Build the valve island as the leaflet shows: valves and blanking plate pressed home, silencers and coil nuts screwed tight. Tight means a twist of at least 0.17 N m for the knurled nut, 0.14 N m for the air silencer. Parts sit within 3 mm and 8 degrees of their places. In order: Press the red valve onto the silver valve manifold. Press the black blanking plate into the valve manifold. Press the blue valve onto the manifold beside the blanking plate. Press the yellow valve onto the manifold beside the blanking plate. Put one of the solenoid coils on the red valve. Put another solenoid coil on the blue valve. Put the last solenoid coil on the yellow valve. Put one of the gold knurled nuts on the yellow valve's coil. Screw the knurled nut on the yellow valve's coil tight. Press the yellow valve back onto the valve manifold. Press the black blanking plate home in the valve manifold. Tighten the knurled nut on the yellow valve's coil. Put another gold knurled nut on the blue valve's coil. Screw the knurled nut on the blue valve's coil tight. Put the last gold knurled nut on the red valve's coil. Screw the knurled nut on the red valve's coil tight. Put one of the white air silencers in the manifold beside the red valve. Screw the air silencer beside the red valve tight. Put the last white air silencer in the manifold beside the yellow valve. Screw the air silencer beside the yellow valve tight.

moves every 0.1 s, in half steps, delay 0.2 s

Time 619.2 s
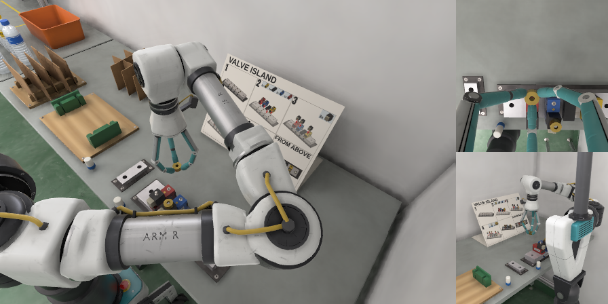C548 R468640358500600500531500405020t500484699i514508699m486508699e517589288

B457500501
B457500501
B466500501
B482500500
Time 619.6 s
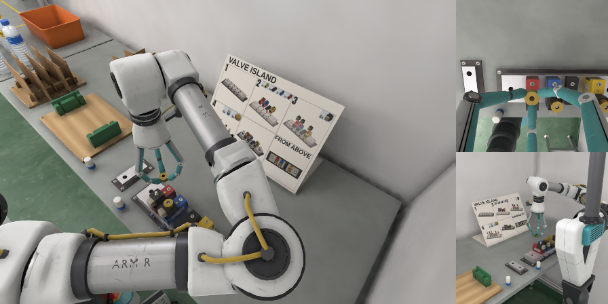C548 R457640346500600500532500405020t500484699i514508699m486508699e507589277

hold
hold
hold
hold
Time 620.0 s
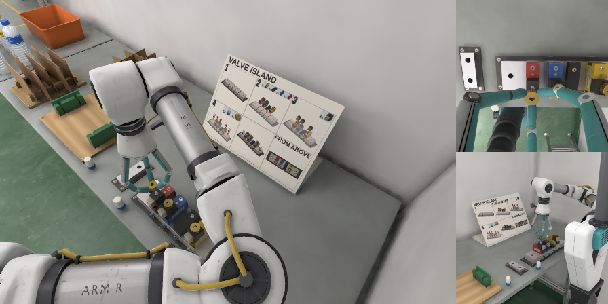C548 R454640344500600500532500405020t500484699i514508699m486508699e504589274

hold
hold
R498506500
R498512500
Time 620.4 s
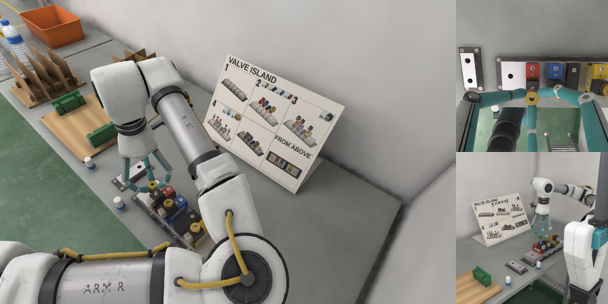C548 R454640343500600500532500405020t500484699i514508699m486508699e504589274

R498520500
R498522502
R498522500
R496516500
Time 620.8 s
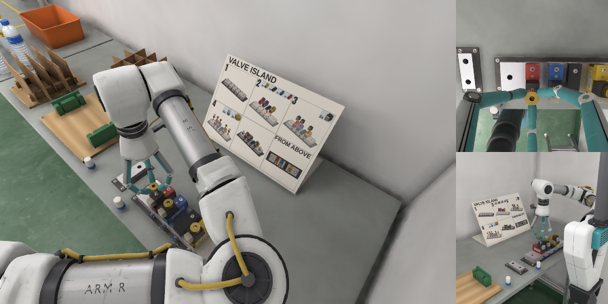C548 R455643344500600500532500405020t500484699i514508699m486508699e504590273

hold
hold
R498498500
R498498500
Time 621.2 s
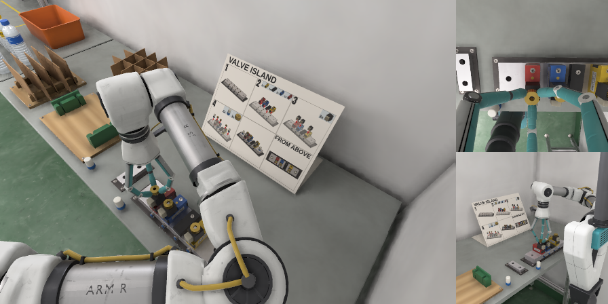C548 R455646344500600500532500405020t500484699i514508699m486508699e504591273

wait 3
R498500498
hold
R498502498
hold
hold
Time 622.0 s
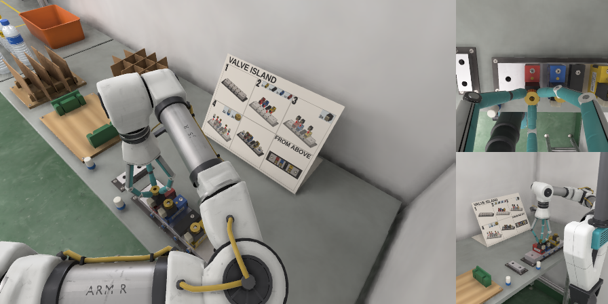C548 R455646343500600500532500405020t500484699i514508699m486508699e504592273

R498500498
hold
R498500498
R498500500
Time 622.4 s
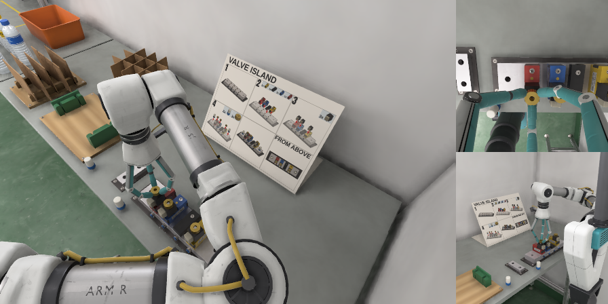C548 R455647343500600500532500405020t500484699i514508699m486508699e504592272

hold
R498502500
hold
R498502500
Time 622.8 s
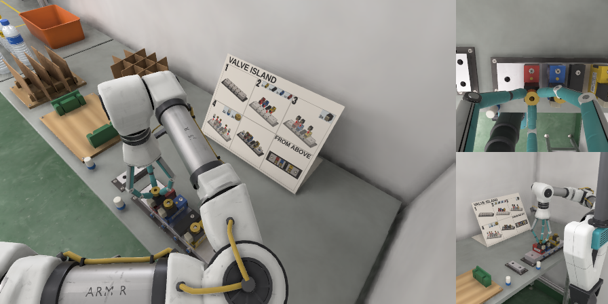C548 R455647343500600500532500405019t500484699i514508699m486508699e504592272

R498498500
hold
hold
hold
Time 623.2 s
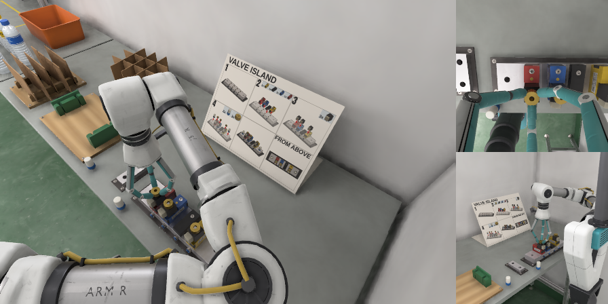C548 R455647343500600500532500405019t500484699i514508699m486508699e504592272

hold
hold
hold
R496498500
Rm513491494
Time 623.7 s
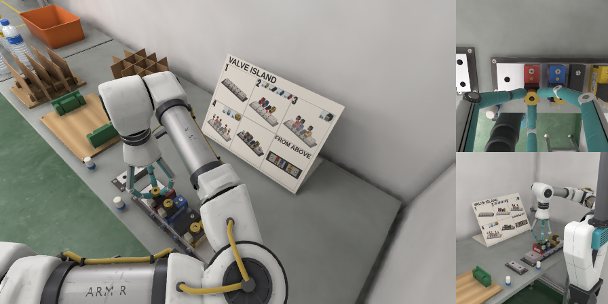C548 R455647343500600500532500405019t500484699i514508699m486508699e504592272

R496498502
hold
R496500500
hold
R496502498
